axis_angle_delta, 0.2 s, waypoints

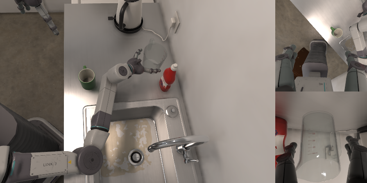R 793 -376 82, 88 -17 -44, 19 98 0, 126, tips 0 -75 145, 12 74 147, -12 74 146. L 487 -56 390, 0 0 -100, 0 -100 0, 126, tips 0 75 145, 12 -74 147, -12 -74 147. Camera 258 -578 945, 38 15 -91, 59 -80 12

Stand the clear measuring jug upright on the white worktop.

right position: 1.6 -1.0 -0.7; rotation: -0.10 0.64 0.76 0.2; thumb: 0.0 -0.1 0.0; index: 0.0 0.0 0.0; middle: 0.0 0.1 0.1
left position: 0.0 -0.1 -0.1; rotation: -0.75 0.65 -0.08 0.2
